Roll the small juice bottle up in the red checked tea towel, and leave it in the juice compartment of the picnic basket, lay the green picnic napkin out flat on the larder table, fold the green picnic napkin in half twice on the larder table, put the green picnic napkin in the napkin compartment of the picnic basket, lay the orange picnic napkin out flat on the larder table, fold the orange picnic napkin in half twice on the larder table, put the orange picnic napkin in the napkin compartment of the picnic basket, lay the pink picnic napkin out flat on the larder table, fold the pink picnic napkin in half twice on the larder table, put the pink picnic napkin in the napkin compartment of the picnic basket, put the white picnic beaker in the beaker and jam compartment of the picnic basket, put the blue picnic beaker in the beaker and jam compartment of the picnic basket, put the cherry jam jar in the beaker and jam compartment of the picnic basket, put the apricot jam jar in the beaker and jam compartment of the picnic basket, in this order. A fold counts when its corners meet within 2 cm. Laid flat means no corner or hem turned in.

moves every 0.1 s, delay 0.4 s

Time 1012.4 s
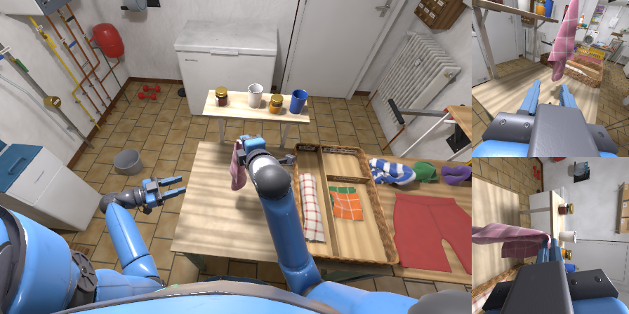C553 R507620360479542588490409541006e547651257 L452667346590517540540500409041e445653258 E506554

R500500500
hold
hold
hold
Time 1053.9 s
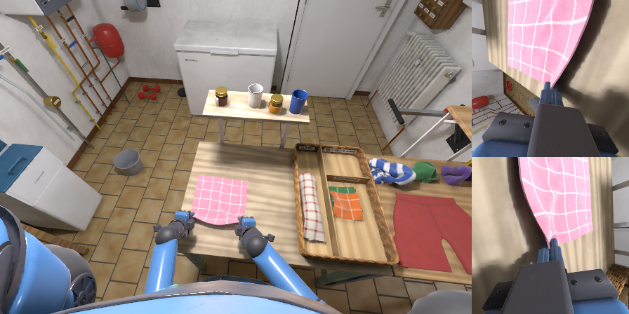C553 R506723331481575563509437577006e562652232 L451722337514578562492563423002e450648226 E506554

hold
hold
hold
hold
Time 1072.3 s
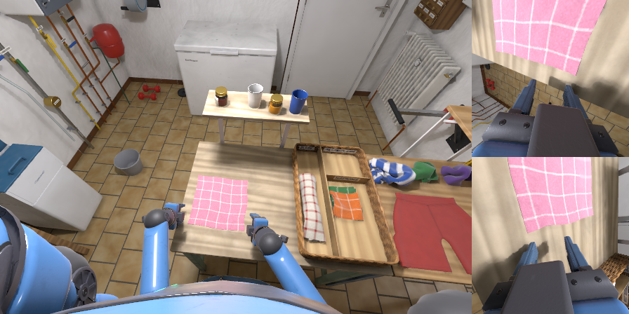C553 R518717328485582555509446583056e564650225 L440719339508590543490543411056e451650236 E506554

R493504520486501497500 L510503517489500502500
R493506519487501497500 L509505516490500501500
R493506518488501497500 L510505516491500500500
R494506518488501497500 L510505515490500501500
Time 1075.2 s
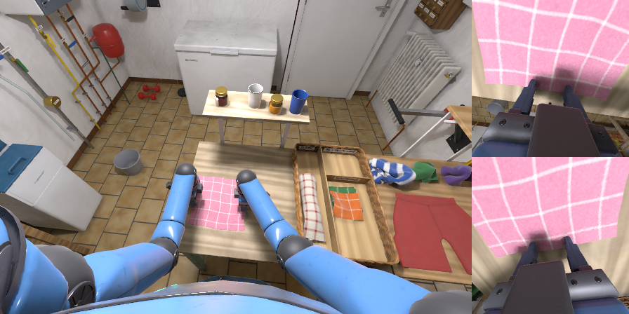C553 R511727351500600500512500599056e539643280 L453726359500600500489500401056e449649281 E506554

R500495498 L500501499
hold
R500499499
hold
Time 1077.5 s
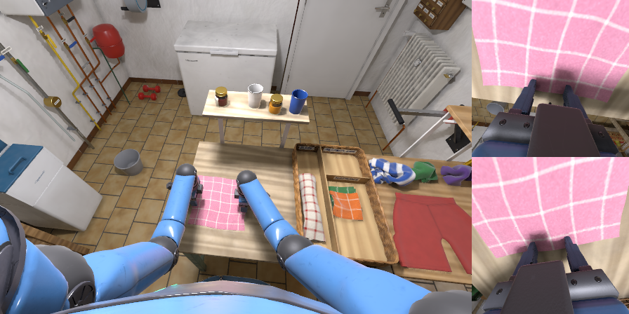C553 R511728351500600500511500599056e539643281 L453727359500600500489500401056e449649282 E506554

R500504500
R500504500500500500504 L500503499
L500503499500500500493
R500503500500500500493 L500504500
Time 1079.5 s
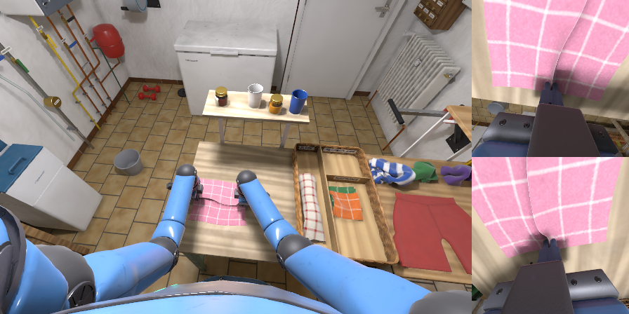C553 R511728351500600500511500599002e539643281 L453727359500600501489501401002e449649282 E506554

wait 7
R500503500 L499503499
R500502500 L499502499
R500499500 L500500499
R500496500 L500497499
R499491500 L500491500
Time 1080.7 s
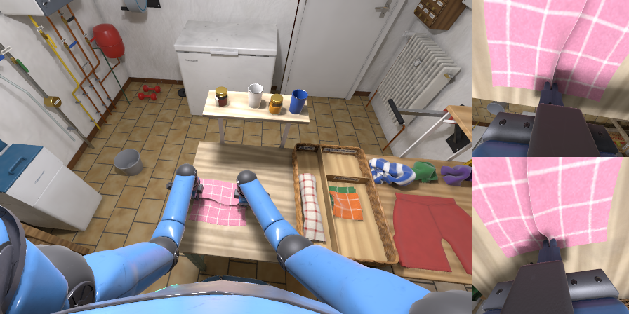C553 R511728351500600500511500599002e539643281 L453727359500600500489500401002e449649282 E506554

R499486500 L499487500
R499485500 L500485499
R499487501 L500486500
R499486501 L500485501501500500500
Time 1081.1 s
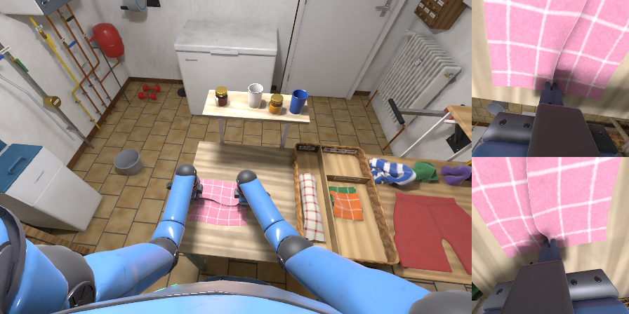C553 R511727350500600500511500599002e539643280 L453726358500600500489500401002e449649281 E506554

R499483502501500500500 L499483501
R499482502502500500500 L498482502502500500500
R499481503502500500500 L498482502502500500500
R499479503503500500500 L498481503502500500500
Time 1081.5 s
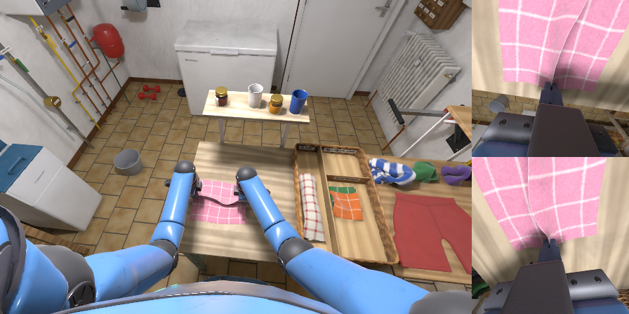C553 R510720351500600500511500599002e540644279 L453720359500600500489500401002e449649280 E506554

R498479504503500501500 L497479504503500500500
R498480505503500501500 L497479504503500500500
R497481506503500500500 L497481504503500500500
R495483507503500500500 L496483505503500499500
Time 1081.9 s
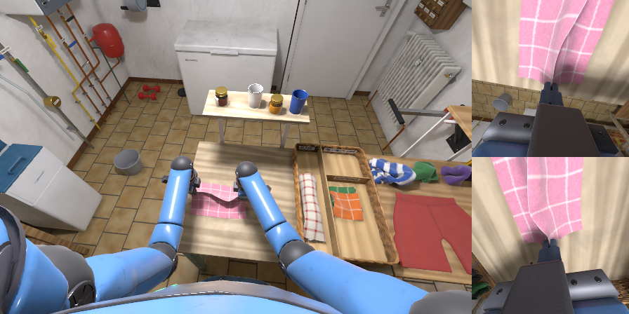C553 R510711352500600504511496599002e541645276 L452711360500600504489504401002e448650278 E506554

R494484509504500501500 L494484507503500499500
R492487510504500501500 L492486509504500500500
R490489511504500501500 L491489510504500500500
R489489512504500501500 L490490511504500500500
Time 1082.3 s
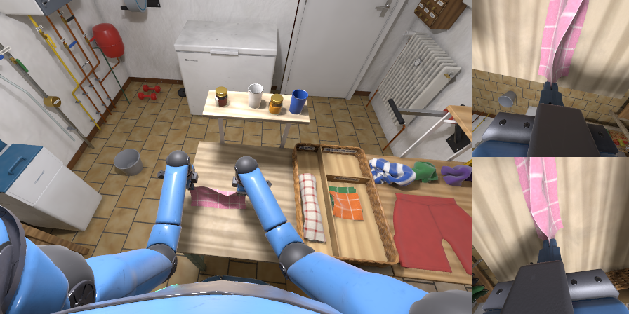C553 R508702355499600509511492599002e540645276 L451702362501600508489509401002e448650277 E506554

R489489513504500501500 L489490512504500500500
R490491513504500501500 L489491512504500500500
R490493512504500501500 L490492512504500500500
R491496512503500500500 L490495512503500499500
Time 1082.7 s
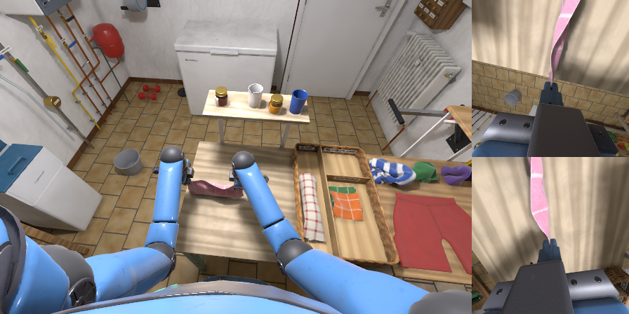C553 R505697359498599514511486598002e539644278 L447697366502599514489514402002e447650278 E506554

R491499512503500500500 L490498512503500499500
R490500512503499501500 L490500512503500500500
R491500511503499501500 L491500512503500500500
R491501511503500501500 L492501511503500500500
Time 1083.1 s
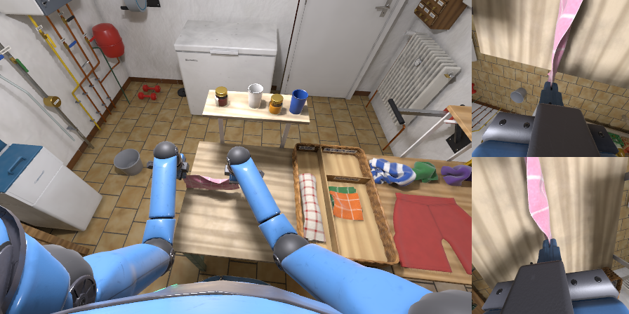C553 R500694365497598519511481598002e537642281 L443693371502598519489519403002e446649280 E506554

R491501511503500500500 L492502510503500500500
R493501508502500500500 L493501508
R496500506 L495500506501500500500
R498500503501500500500 L497500503501500500500
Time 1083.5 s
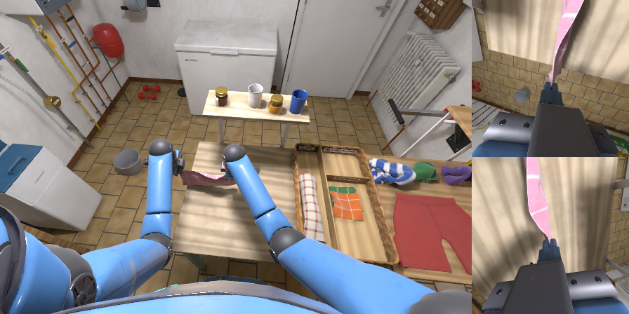C553 R496694371496597524511477597002e534639285 L438693377503597524489524404002e444648284 E506554

R499500501 L499501501
hold
hold
hold
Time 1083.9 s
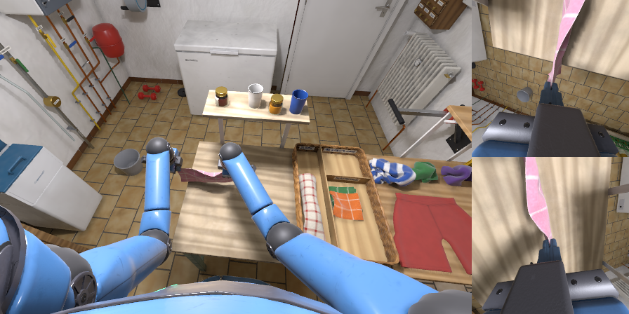C553 R493694374496597526511475596002e532638287 L436694380503597525489526404002e444647286 E506554

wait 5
R500500499
R501501497501500501500 L500500497501500500500
R501502494 L500501494
R501503492502500500500 L500502492502500500500
R501503491503500500500 L500503491
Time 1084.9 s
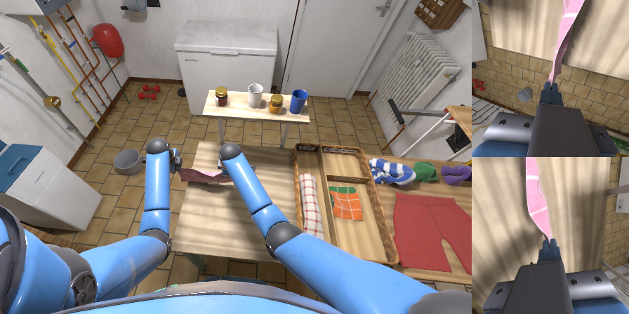C553 R493694374496596526511474596002e532638287 L436694380503597526489526404002e443647286 E506554

R501506489503500500500 L499505489503500499500
R500507488504500501500 L499506488504500499500
R499509487504499501500 L499508488504499500500
R499510487505499500500 L499509487504499500500
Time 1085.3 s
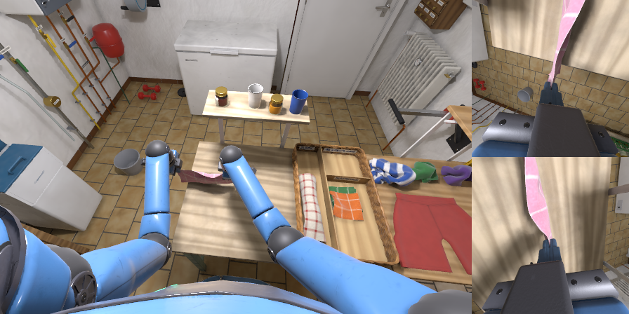C553 R494695372495596528511473596002e533640284 L436695378503596527489528405002e444648283 E506554

R500510488505500500500 L499510487505500500500
R499510488505500500500 L499510488505500499500
R499511487505500500500 L498512488506500499500
R499513487506500500500 L498514488506500500500
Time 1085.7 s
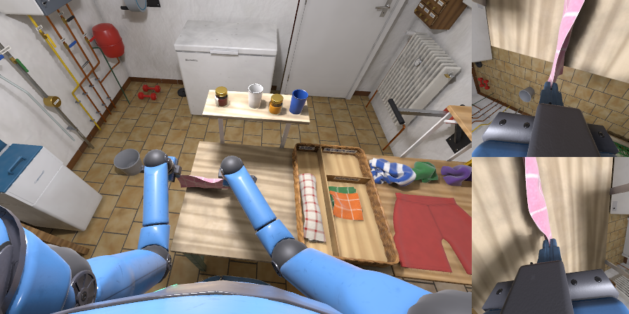C553 R494699367494594533511468594002e536644277 L435698373504595532490532406002e444650275 E506554

R498514487506500500500 L499515488506500500500
R499515487506500499500 L499514488506500499500
R499515487507500499500 L499514487507500499500
R499514487507500500500 L499514486507500500500
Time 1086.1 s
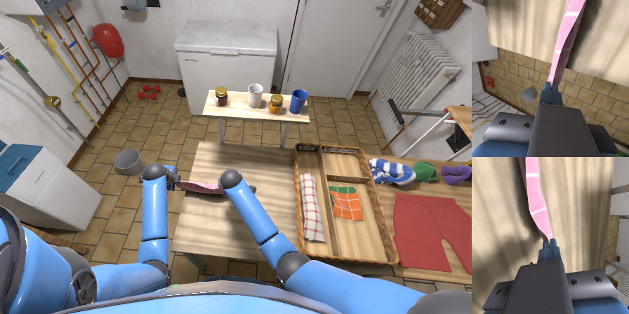C553 R493704360494591541510460591002e539648267 L434704367505591540490541409002e446652263 E506554

R499513488506500500500 L499514487506500500500
R499512488505500499500 L499514488506500499500
R499512488505500499500 L499513488505500499500
R499511489505500500500 L499512488505500500500
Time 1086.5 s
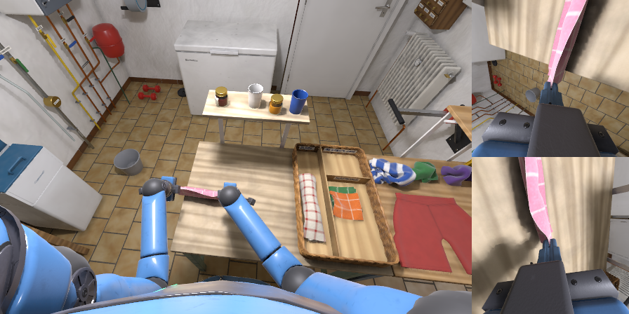C553 R493710355495587549510452587002e541650262 L434709362505588548491548413002e447653256 E506554

R499511489505500500500 L499511489505500500500
R499510490505500500500 L499510489505500499500
R499510490504500499500 L499509490504500500500
R499509490503500499500 L499509490503500500500
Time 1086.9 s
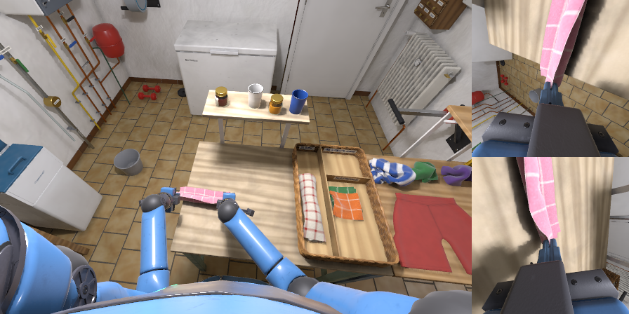C553 R492716350496583556510444582002e544651256 L433715357506583555491556417002e449652248 E506554

R499508491502500500500 L499507491
R500506492 L499505492501500500500
R500504493 L499504493
R500503494 L500503495
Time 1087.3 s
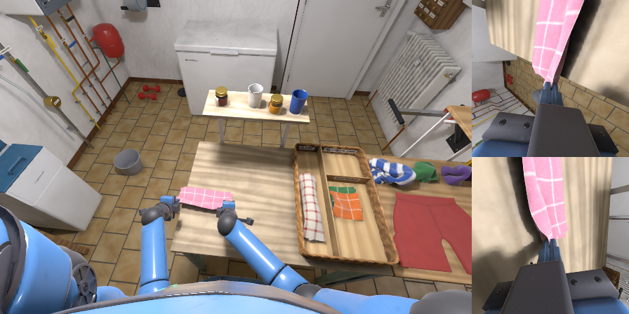C553 R491721345497578562509438578002e546652252 L433720351507579562491562422002e451652242 E506554

R500502497 L500502497
hold
R499500500
hold
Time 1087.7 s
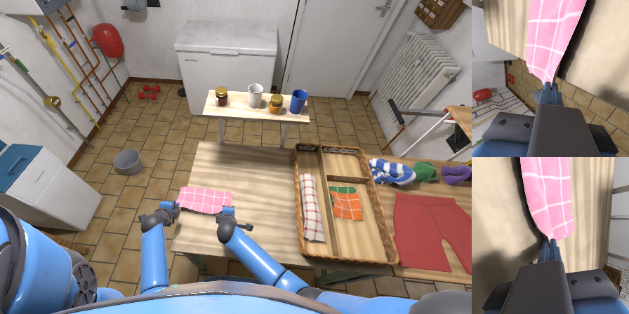C553 R491723342497577563509437577002e547652251 L432723348507578563491563423002e452651240 E506554

L500500500
hold
hold
hold
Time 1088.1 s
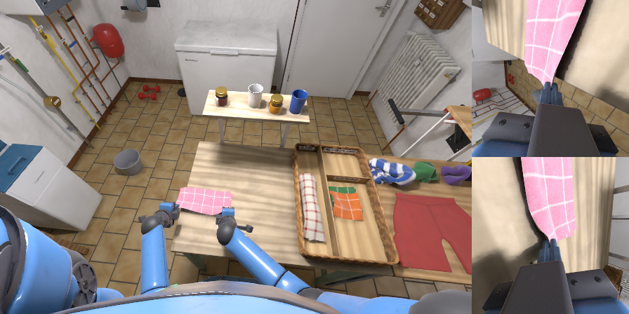C553 R491724341497577563509437577002e547652250 L432723347507578562491563423002e453651239 E506554

R500499501 L500499501
R500497502 L500497502499500500500
R501494504499500500500 L500494504
R502492506497500500500 L500492506498500500500
R502490508497500500500 L501490507497500500500
R502488509497500500500 L501487509496500500500
R502487510496500501500 L501485510496500500500
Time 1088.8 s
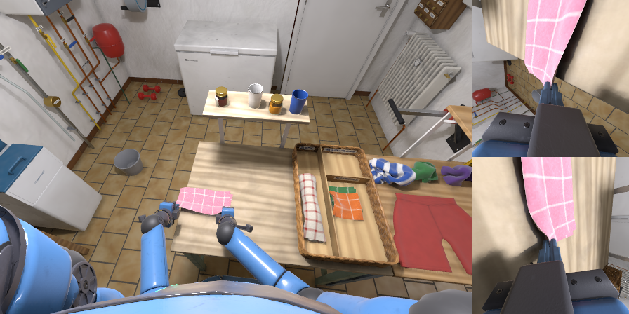C553 R491723342497577563509437577002e547652251 L432723348507578562491562422002e452651240 E506554

R502484512495500501500 L501484512496500500500
R502482514495500500500 L501483514495500501500
R501482514495500500500 L501483515494500501500
R502482514495500500500 L501483515495500500500
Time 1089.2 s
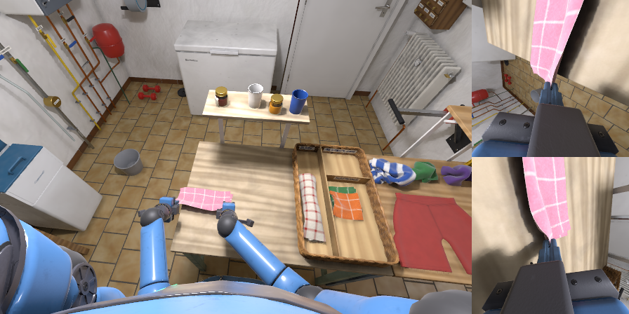C553 R492718345496581559509441581002e546652253 L433717352507581558491558419002e451652243 E506554

R501482515495500500500 L502483514495500500500
R501483515495500501500 L502483513495500500500
R501482516495500501500 L501482515495500501500
R502481517494500500500 L501480516494500501500
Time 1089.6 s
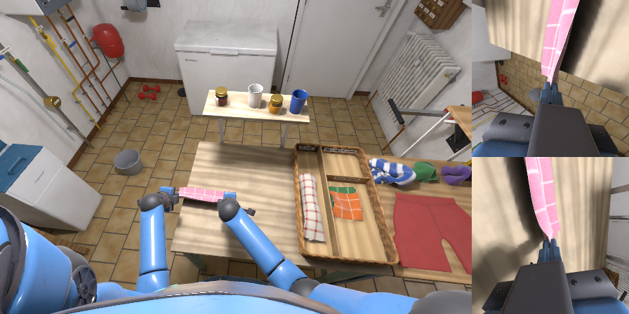C553 R493712351496584553510447584002e544651256 L433711357506585552491553415002e449652249 E506554

R502482517494500500500 L502481517494500500500
R502483518495500501500 L502482518495500500500
R502484518495500501500 L502484517495500500500
R502485516496500500500 L502485516496500501500
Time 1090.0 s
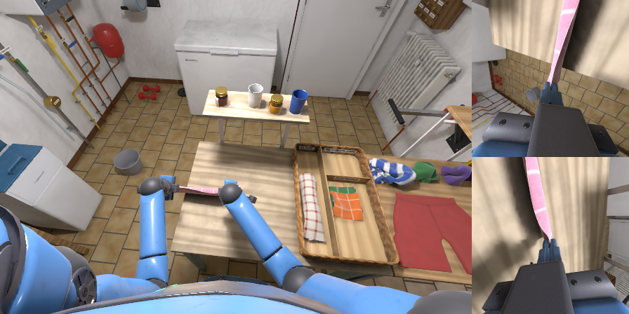C553 R493704357495588547510454588002e541649263 L434703363505589546490546412002e447653258 E506554

R502485515497500500500 L502485516497500501500
R502486514497500500500 L502486515497500500500
R502487514 L502487515
R502488514 L502488515499500500500
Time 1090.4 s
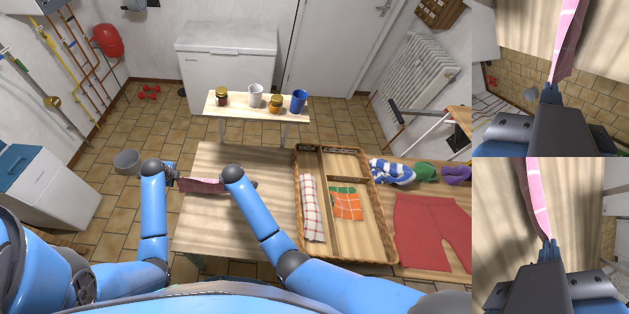C553 R494696365494592539510462592002e538646272 L435696371505592538490539408002e445651270 E506554

R501490512 L501490512
R501493508 L501493509
R501496504 L501495505
R500498501 L500498502
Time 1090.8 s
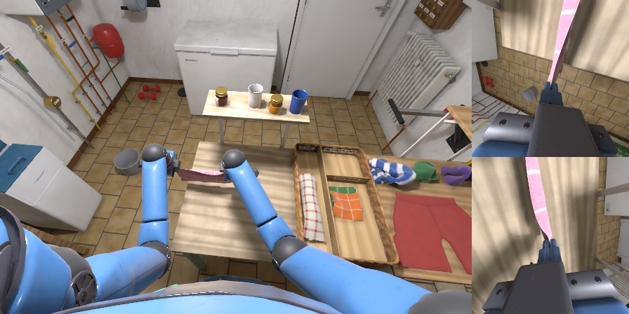C553 R495690372494593535510465593002e535642280 L436689378504594534490535407002e444649279 E506554

L500499500
hold
hold
hold
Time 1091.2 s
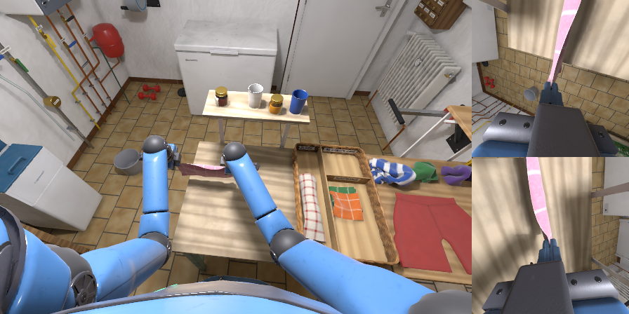C553 R496687376494593535510465593002e535640283 L436686382504594534490534407002e444648284 E506554

hold
hold
hold
hold
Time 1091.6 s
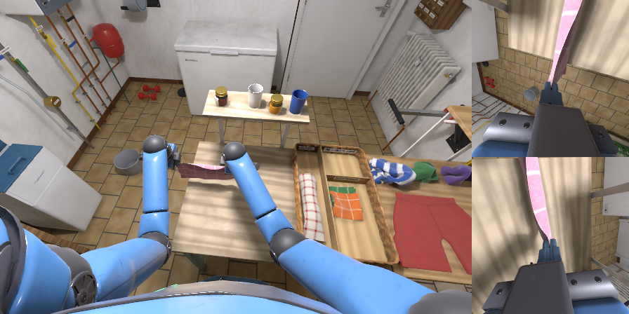C553 R496687376494593536510465593002e534640283 L436686382504594534490534407002e444648284 E506554

hold
hold
hold
hold
